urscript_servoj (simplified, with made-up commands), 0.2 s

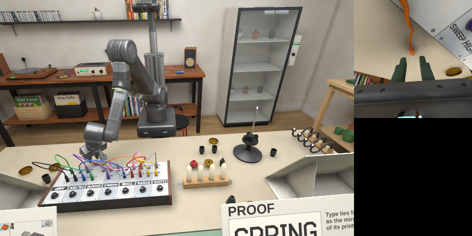R joints 19 51 89 -31 56 -46, 442 -300 48, -31 -33 -89, 73 -68 0, 26. Torso joints 455. Base. Camera 1167 92 668, -87 4 -49, 5 100 -2
servoj([0.3386, 0.8938, 1.5603, -0.5341, 0.9763, -0.7977])
rq_move(194)
set_torso([0.455])
set_base([0.000, 0.000, 0.0000])

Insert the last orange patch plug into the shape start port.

servoj([0.3446, 0.9321, 1.5699, -0.5568, 0.9338, -0.7668])
set_base([0.000, 0.000, -0.0001])
